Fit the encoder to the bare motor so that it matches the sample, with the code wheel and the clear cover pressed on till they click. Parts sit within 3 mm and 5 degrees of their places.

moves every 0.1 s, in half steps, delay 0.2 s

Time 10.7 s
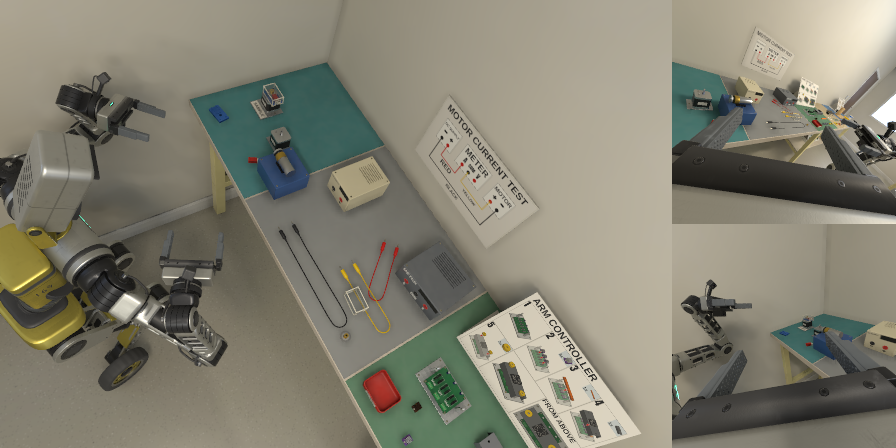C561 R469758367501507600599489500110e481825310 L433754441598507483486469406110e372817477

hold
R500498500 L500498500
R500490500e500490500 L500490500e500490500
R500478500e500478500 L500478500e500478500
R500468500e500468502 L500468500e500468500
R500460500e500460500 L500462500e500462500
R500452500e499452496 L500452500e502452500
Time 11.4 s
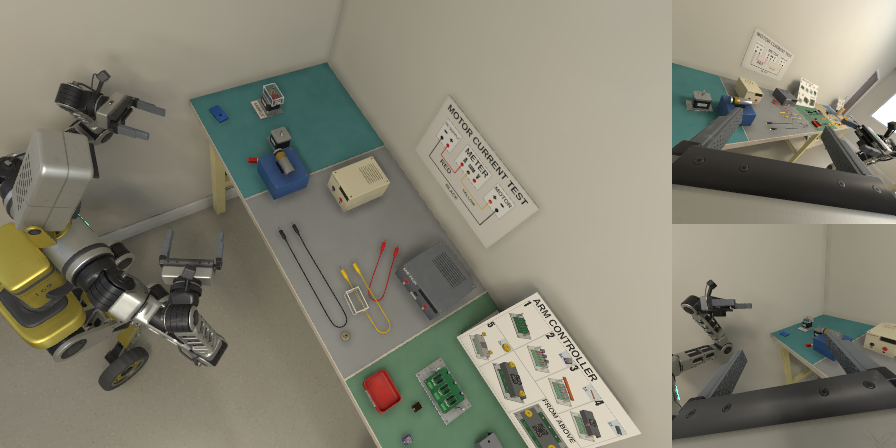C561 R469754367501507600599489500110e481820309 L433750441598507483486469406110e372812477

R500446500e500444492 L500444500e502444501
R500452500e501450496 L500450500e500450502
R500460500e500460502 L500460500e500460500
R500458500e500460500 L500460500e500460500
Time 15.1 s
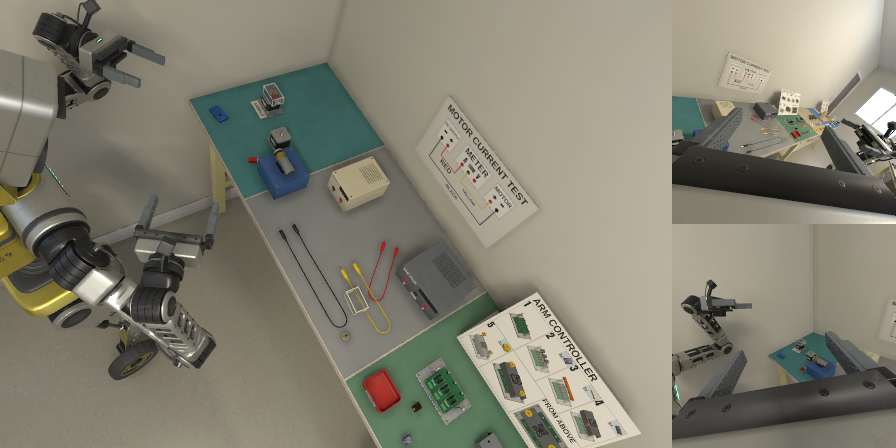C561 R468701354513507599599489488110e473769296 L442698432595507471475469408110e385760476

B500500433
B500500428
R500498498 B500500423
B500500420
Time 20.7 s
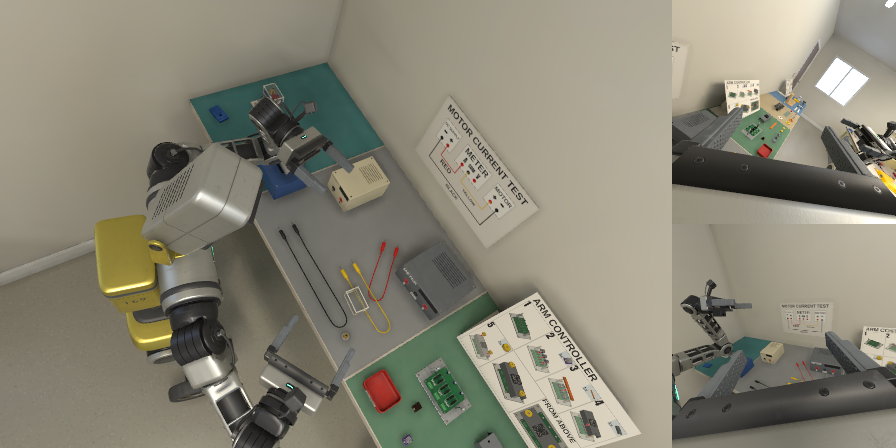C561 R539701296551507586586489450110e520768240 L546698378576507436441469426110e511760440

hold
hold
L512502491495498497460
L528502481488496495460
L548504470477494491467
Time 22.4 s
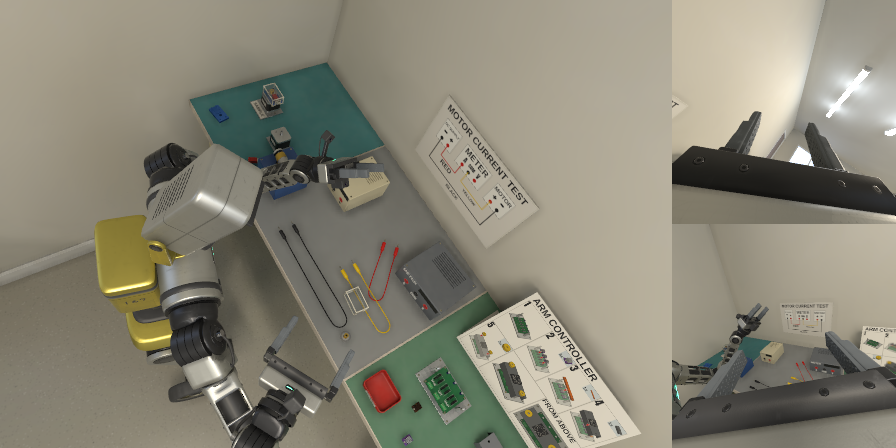C561 R539701295551507586586489450110e520769240 L570710400568435467431459440062e484796442

L486568586517512510500e409394623
L484570584521512518500
L482570587521512526500
L478570588521510534500
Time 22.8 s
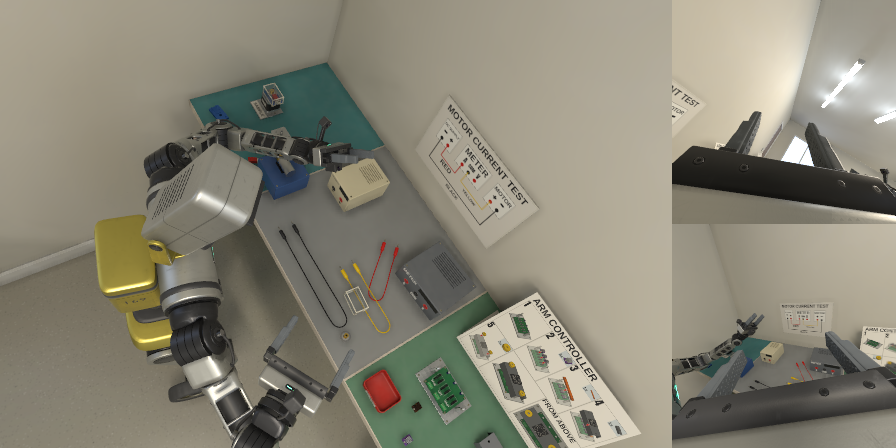C561 R539701295551507586586489450110e520769240 L568724418567442455428462442062e464775469

L475568591518508541500
L472564594516504548500
L468560594512500550500
L462554596509494553500
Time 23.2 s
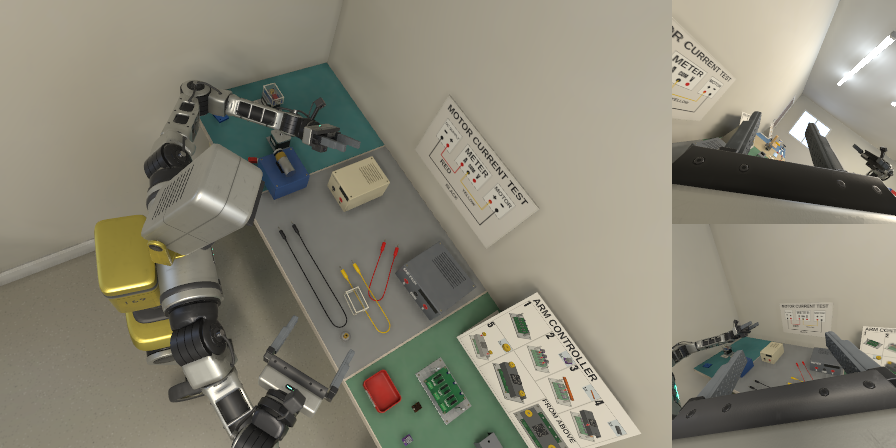C561 R539701295551507586586489450110e520769240 L563737434574464444433454441062e451758477

L458548597508490556500
L454542596504486557500
L453536594501482555500
L450530591499476554500
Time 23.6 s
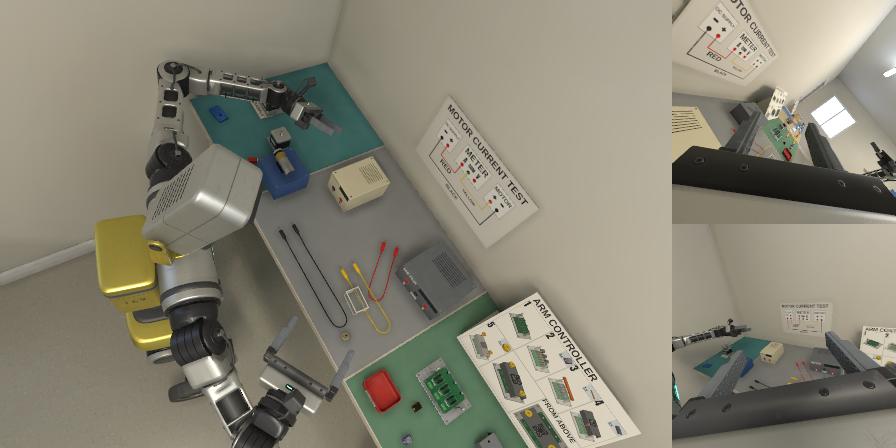C561 R539701295551507586586489450110e520769240 L554750458584503446461435435062e434744477

L450524589498472552500
L447520585496468550500
L446514581495466547500
L445512577495462545500
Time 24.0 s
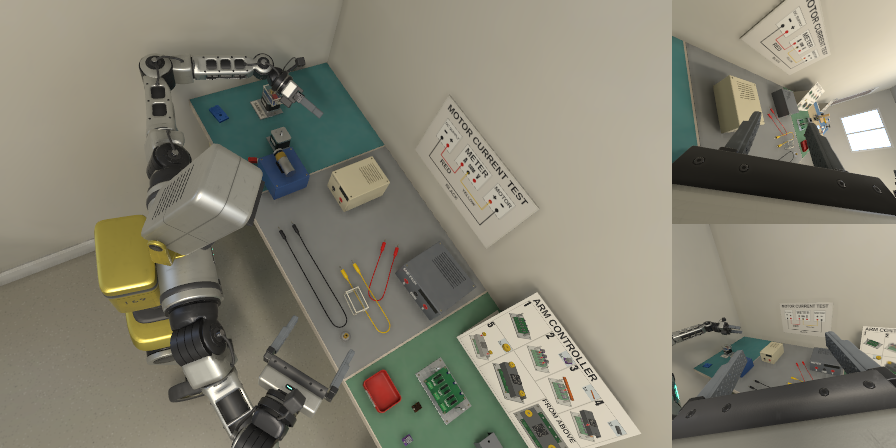C561 R539701295551507586586489450110e520769240 L544756475585532459496427432062e428741476

L444510574494460543500
L444510567496458540500
L444510565495456538500
L443510561494452534500
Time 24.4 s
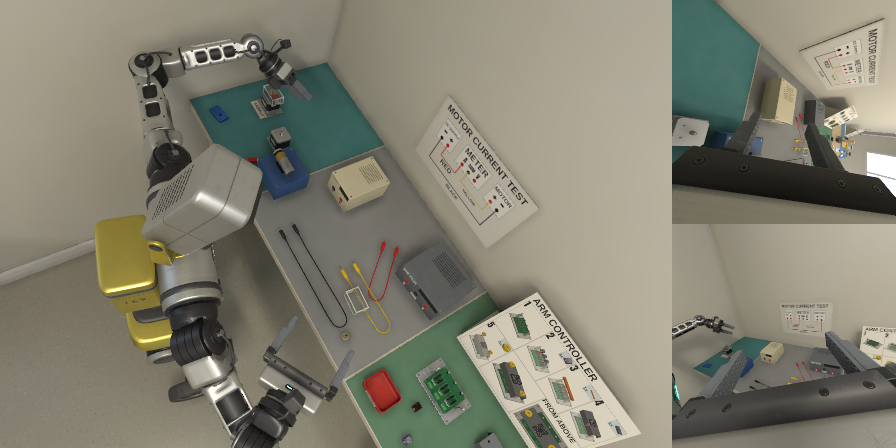C561 R539701295551507586586489450110e520769240 L530759493577561483542430442062e423739474

L442512558496450532500
L443514553497450530500e498500500
L443516551497450530500e500504500
L442522547498450527500e500500500
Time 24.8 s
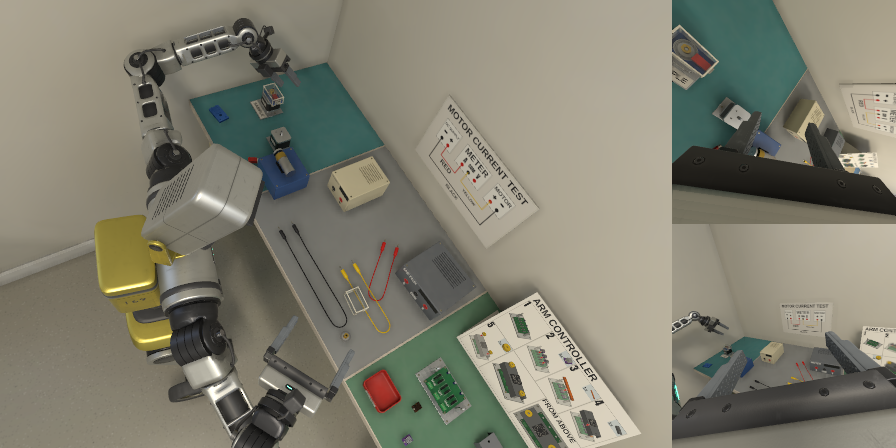C561 R539701295551507586586489450110e520769240 L518761506561579505575444466062e421738473

L441528543500448527500
L440534540502448526500
L439538538504448526500
L434548533506448525500
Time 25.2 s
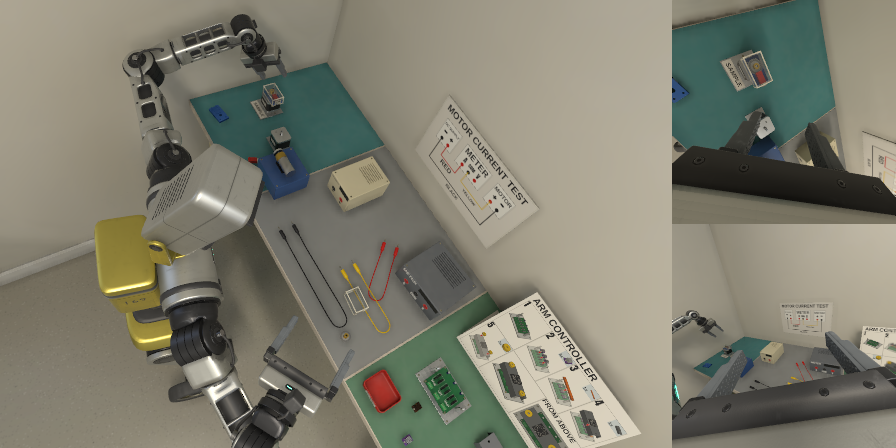C561 R539701295551507586586489450110e520768240 L505766516539589523592460498062e421737473

L431556527508448525500
L427566520511450526500
L425576512513454528500
L424584502513458530500
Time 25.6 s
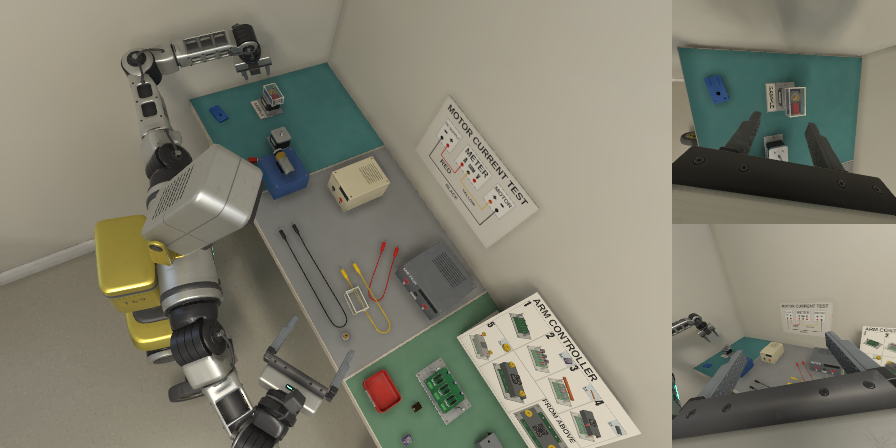C561 R539701295551507586586489450110e520768240 L490777522510592537592477533062e420736472

L426588493513464530500
L430588482513470528500
L434584475513476526500
L445574470510484522500
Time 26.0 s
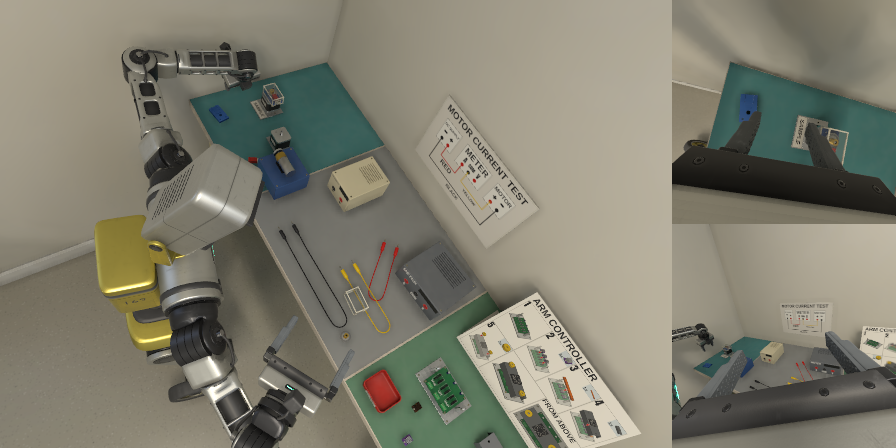C561 R539701295551507586586489450110e520768240 L476793523482588544583490555062e420735472

L457560469506490517500
L471542476505494511500
L482526486502496508500
L492514492
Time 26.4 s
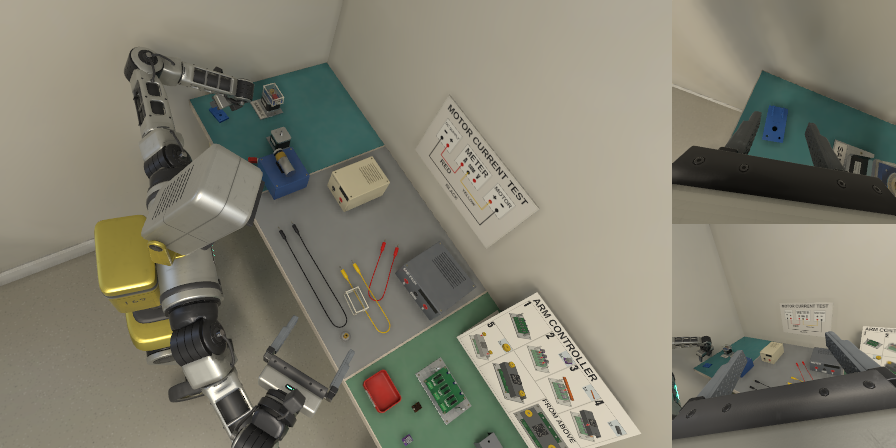C561 R539701295551507586586489450110e520768240 L463810516461579547576499565062e422736473

hold
L500500500500500500500
hold
hold
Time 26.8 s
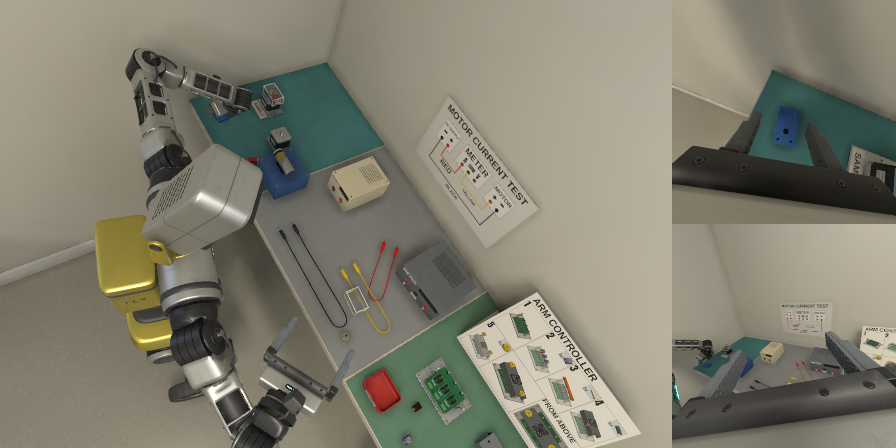C561 R539701295551507586586489450110e520768240 L462812515458578547575500566062e422736474

hold
L505510503
L510522506
L509534510
L505540513
L501540512
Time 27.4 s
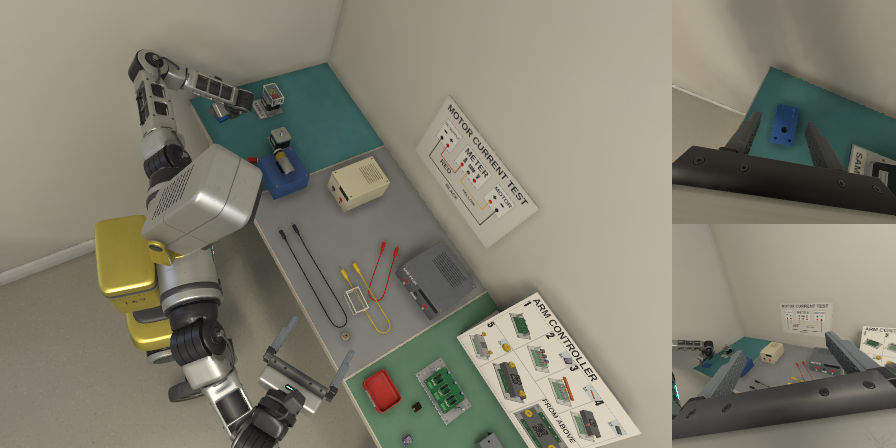C561 R539701295551507586586489450110e520769240 L463816516458578547575500566062e425739475

L496534509
L496524507
L497516505
L499508502
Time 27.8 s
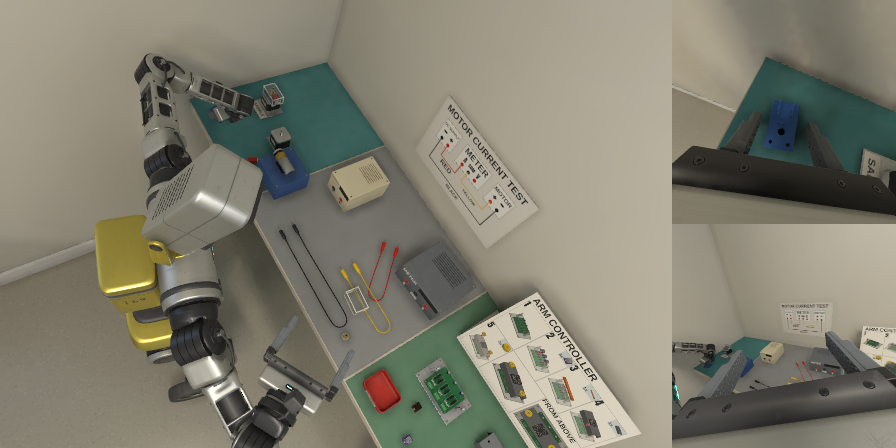C561 R539701295551507586586489450110e520768240 L463823518458578547575500566062e427742475

hold
hold
L500500500500502500468
hold
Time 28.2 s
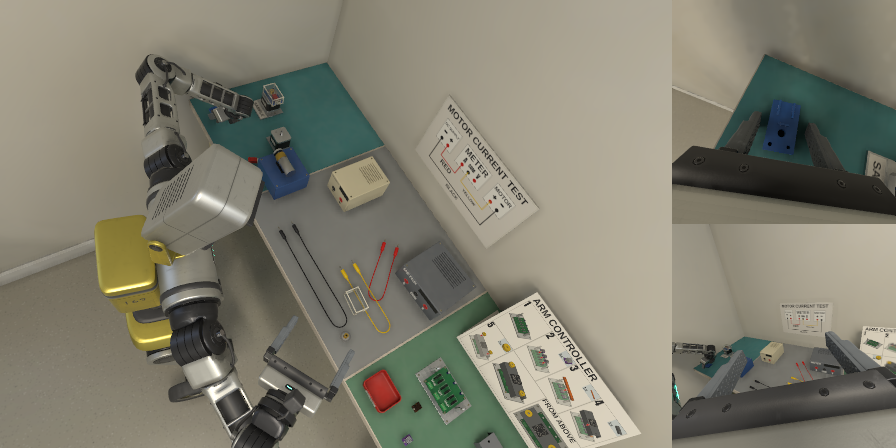C561 R539701295551507586586489450110e520768240 L462825519458578547575500566062e428742475

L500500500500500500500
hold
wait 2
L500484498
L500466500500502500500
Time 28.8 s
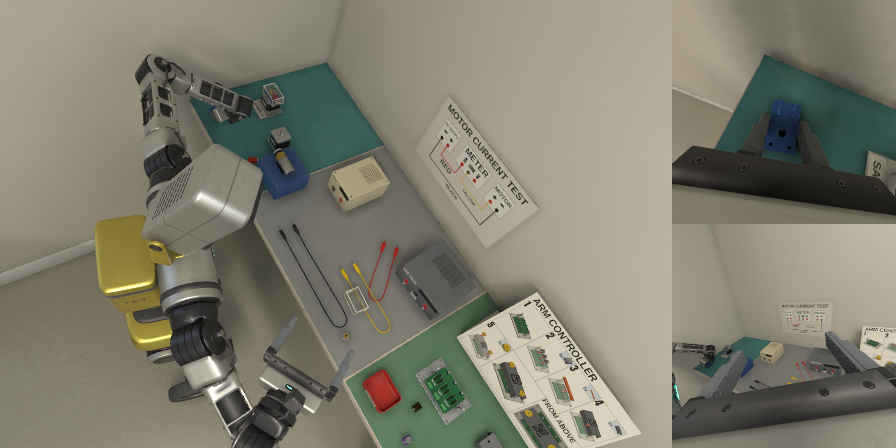C561 R539701295551507586586489450110e520768240 L462825519458578547575500566039e427742475

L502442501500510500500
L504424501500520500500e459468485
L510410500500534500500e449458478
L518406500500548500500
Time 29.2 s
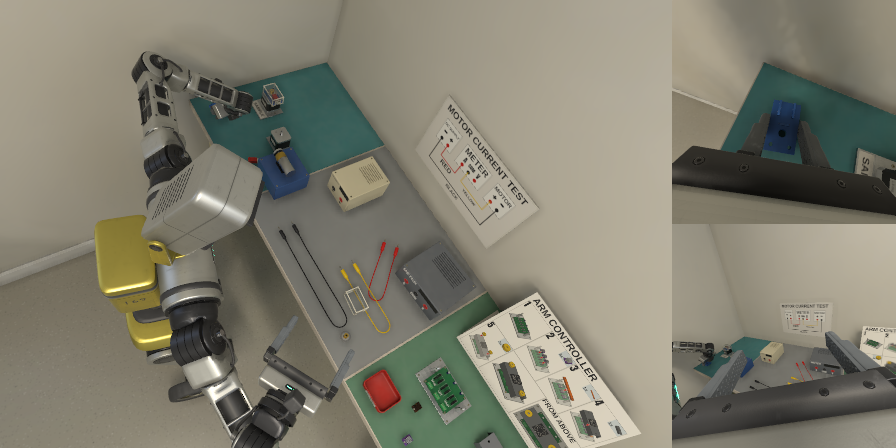C561 R539701295551507586586489450110e520768240 L463816519461578549579500562040e422737474

L522418497500556502500
L526432496500558500500
L530446495500558500500
L533456492500558500500
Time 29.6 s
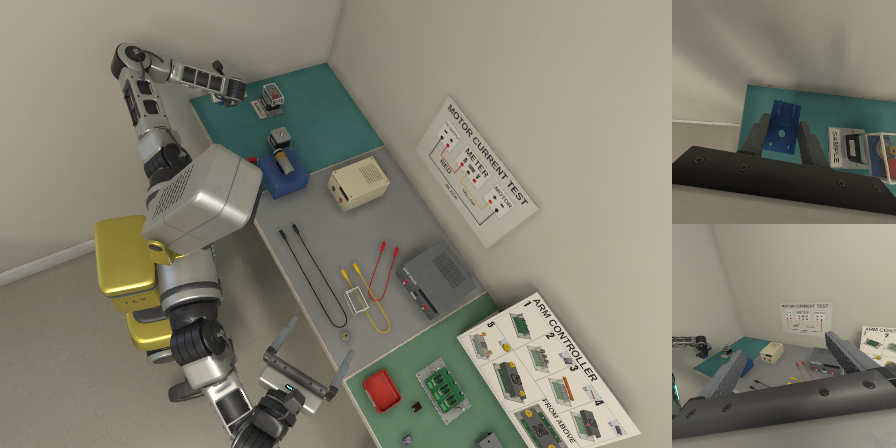C561 R539701295551507586586489450110e520769240 L466799518477578559594500535039e414729469

L536464487500558500500
L537470485500558498500
L539476484500558498500
L539484484500558500500
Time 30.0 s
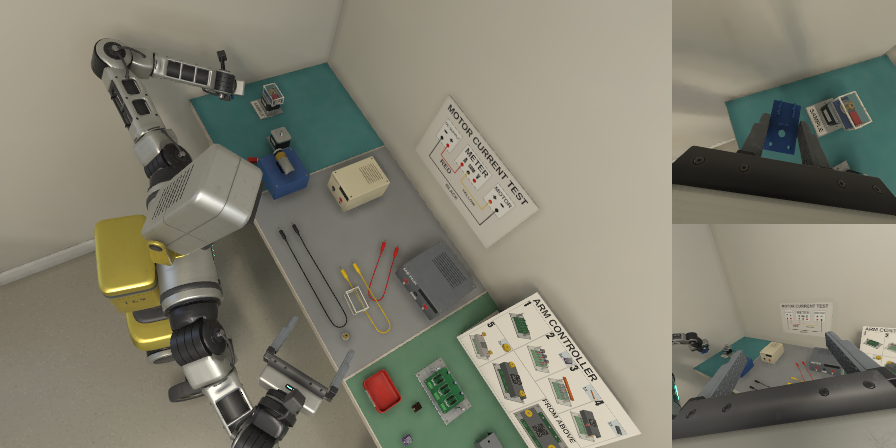C561 R539701295551507586586489450110e520769240 L474788516507578562599501487039e404721460

L539492482500558500500
L538496480500558500500
L538498480500558500500e492500494
L538502480500560500500
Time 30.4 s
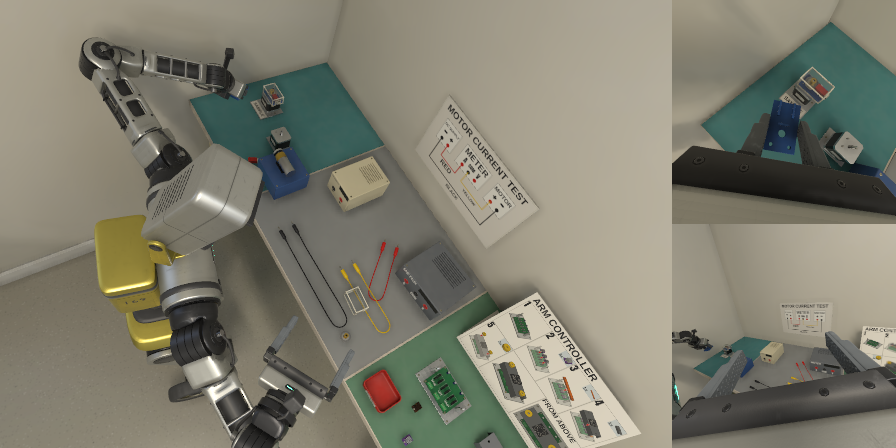C561 R539701295551507586586489450110e520769240 L482785513530578555588500452039e402718457

L536506479500560500500
L532508480500558500500
L532506480500558500500
L530508478500560500500
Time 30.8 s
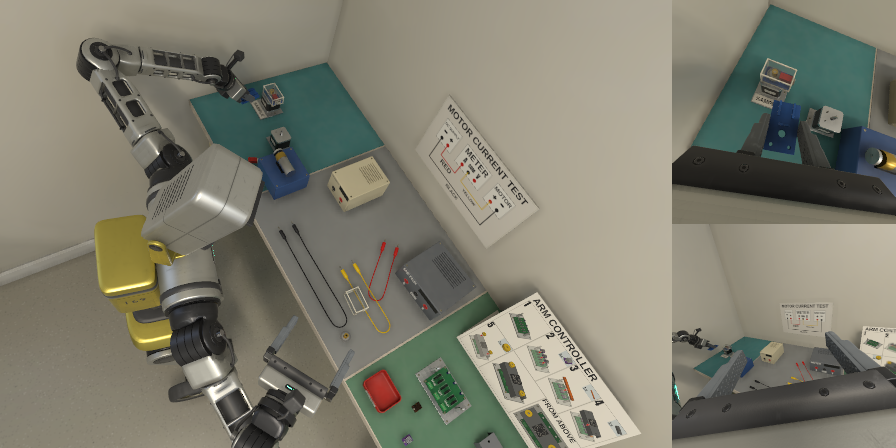C561 R539701295551507586586489450110e520769240 L490786508553578534555500416039e401720457

L529512476500560500500
L527514477500560500500
L526514479502560500500
L524516480502560500500
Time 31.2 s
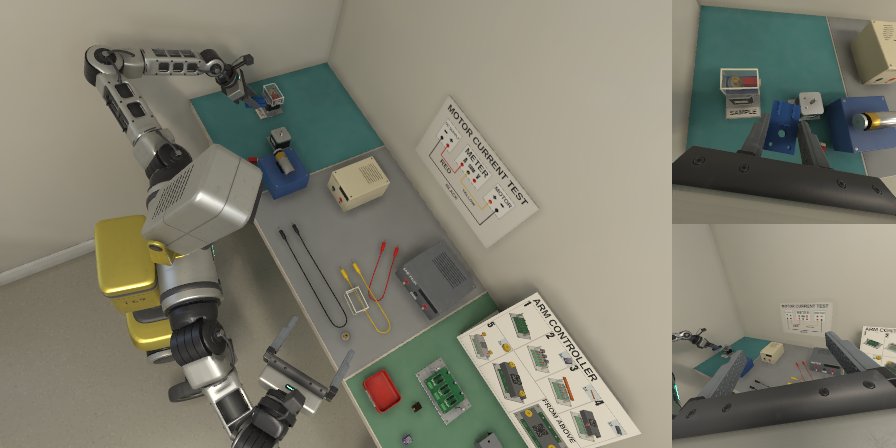C561 R539701295551507586586489450110e520768240 L496787504562578512520499402039e402728461

L521518478500558500500
L520520481500558500500
L518522481500558500500
L516524482502558500500
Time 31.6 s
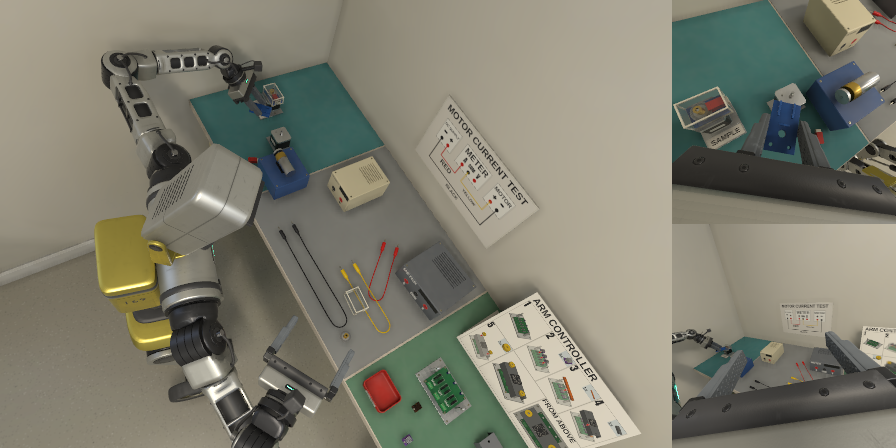C561 R539701295551507586586489450110e520768240 L501791500561578485477500403039e409736467

L514526482502558501500
L513526485500556502500
L511524487500548500500
L510522489500540500500
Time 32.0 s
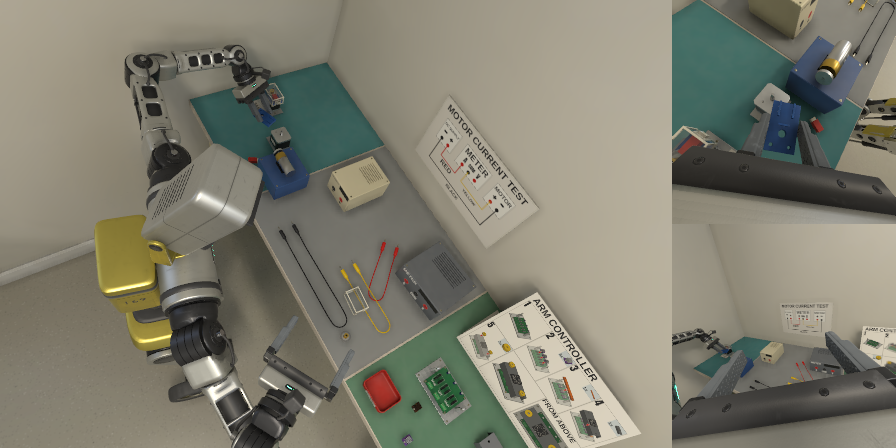C561 R539701295551507586586489450110e520769240 L505796495547578459434500425039e425742475

L506516492500528500500
L503510495500518500500
hold
L500502500
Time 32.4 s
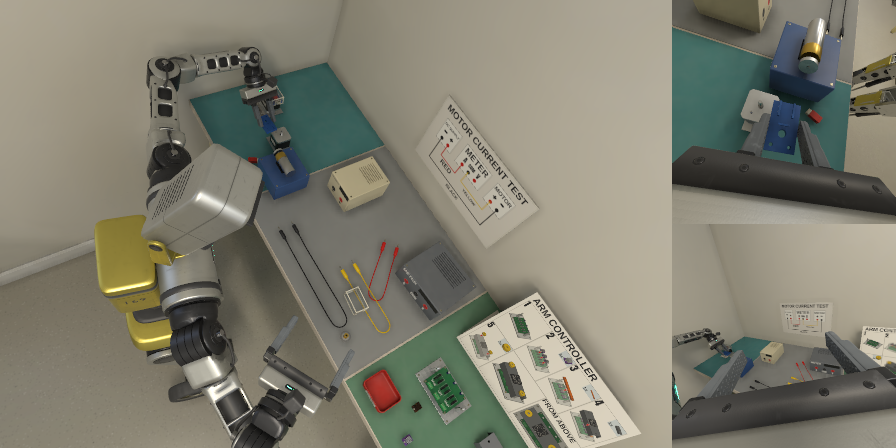C561 R539701295551507586586489450110e520769240 L507801493535578447417500445039e434745477

hold
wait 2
L510500498500502500500
L522500497
L535500493
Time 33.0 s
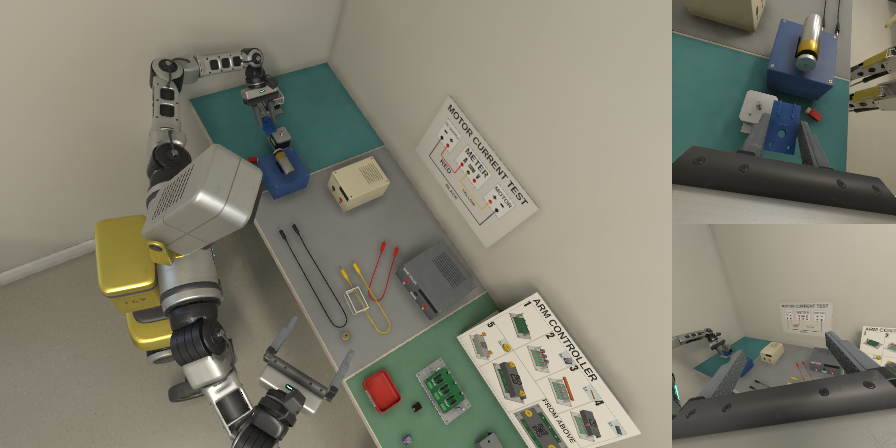C561 R539701295551507586586489450110e520769240 L507801493534578447416500447039e435745477

L541500492502502500500
L543500491
L541502492
L532502494500500500500
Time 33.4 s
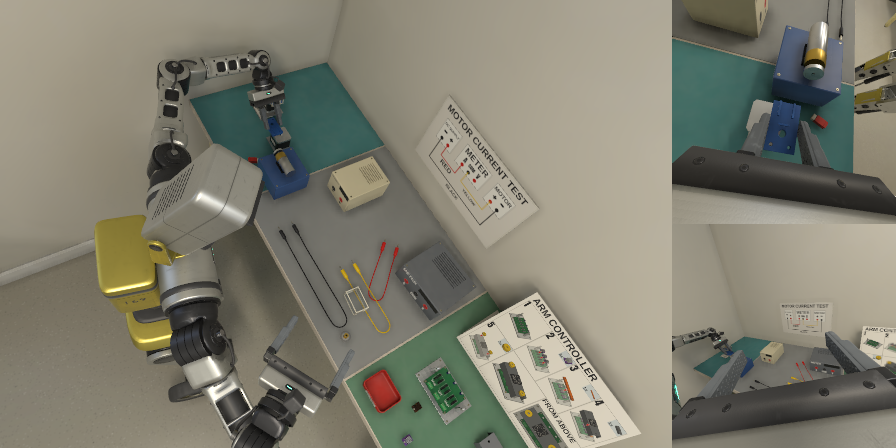C561 R539701295551507586586489450110e520768240 L515801492533578446414500448039e441747478

L523502494
L514504497
L506506499
L502508500
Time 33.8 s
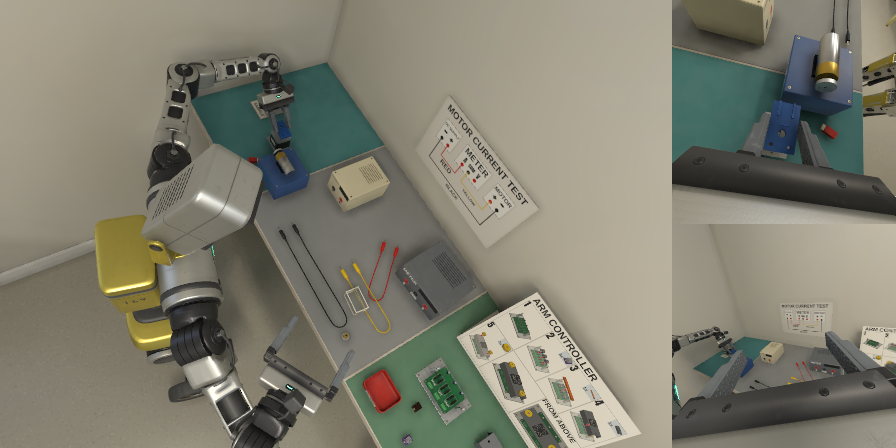C561 R539701295551507586586489450110e520768240 L520801491532578446414500448039e445748478

L500512500
L500514500
L500512500
L500508500
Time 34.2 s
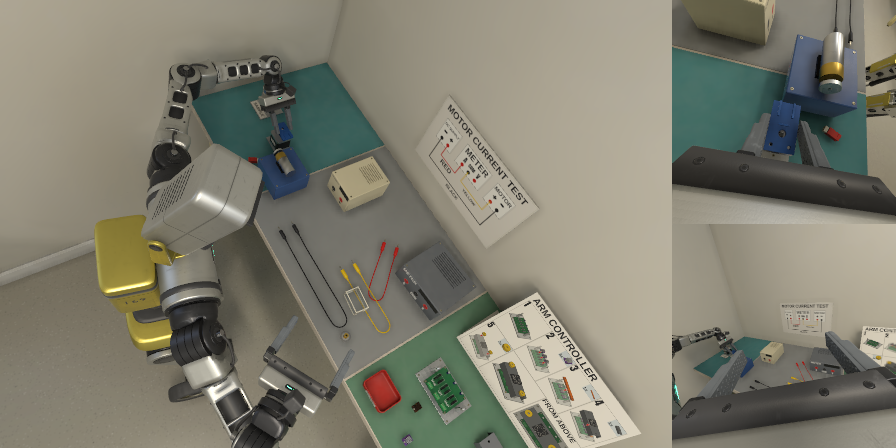C561 R539701295551507586586489450110e520768240 L521804490533578447414500448039e446749478

hold
hold
hold
hold
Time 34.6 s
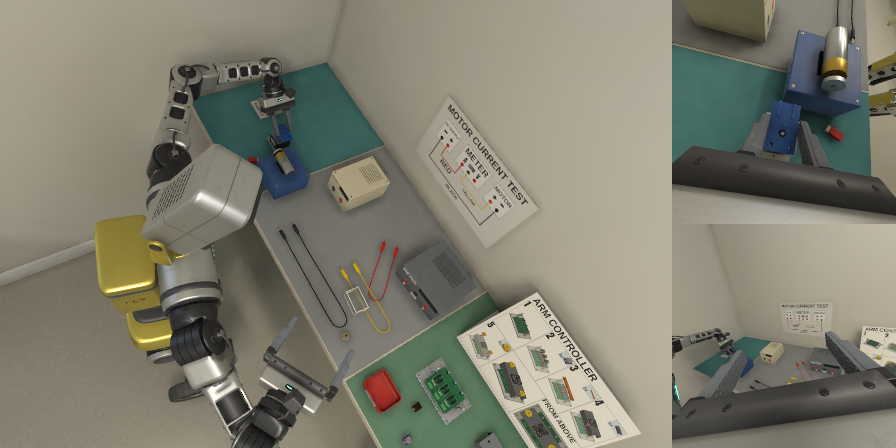C561 R539701295551507586586489450110e520768240 L521805490533578447414500448039e446749478

L500504500
L498508500
L500510500
L500510500500502500500
L500510500
L500510500
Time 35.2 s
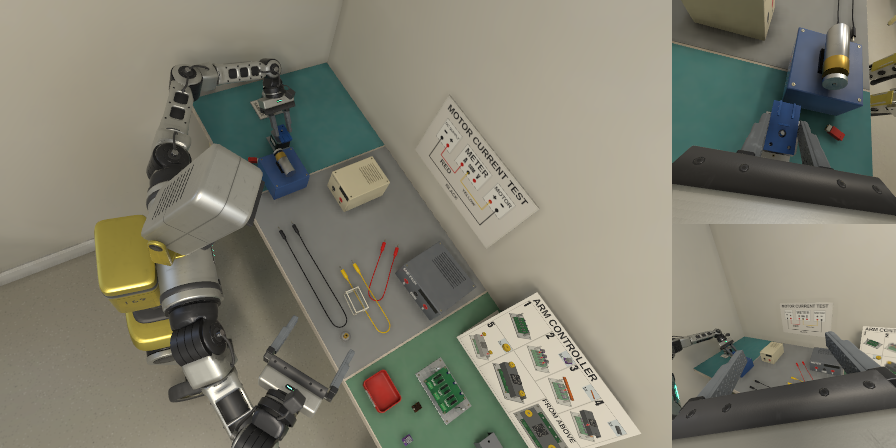C561 R539701295551507586586489450110e520769240 L521807490532578446414500448039e447750478

L500506500e500494500
hold
hold
L500500500
